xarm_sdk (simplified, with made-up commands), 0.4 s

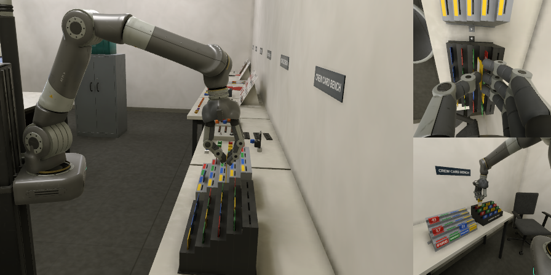R 594 -260 229, 16 -6 -99, 93 -33 17, 0, tips 0 -13 175, 30 8 177, 0 8 178, -30 8 177. Base. Camera 248 -1273 567, 26 93 -26, 97 -26 2
arm.set_servo_cartesian([593.8, -260.1, 228.6, 170.2, 0.2, 70.4])
arm.set_gripper_position(0)
arm.move_thumb(0.0, -12.5, 175.2)
arm.move_index(30.3, 8.3, 177.2)
arm.move_middle(0.0, 7.7, 177.7)
arm.move_ring(-30.3, 7.6, 177.1)
base.move(0.0, 0.0, 0.0)

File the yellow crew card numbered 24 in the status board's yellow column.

arm.set_servo_cartesian([598.9, -165.1, 214.8, 170.3, 0.0, 70.5])
arm.set_gripper_position(2)
arm.move_thumb(0.0, -3.0, 171.2)
arm.move_index(30.3, 4.1, 175.6)
arm.move_middle(0.0, 2.4, 175.8)
arm.move_ring(-30.3, 3.6, 175.4)
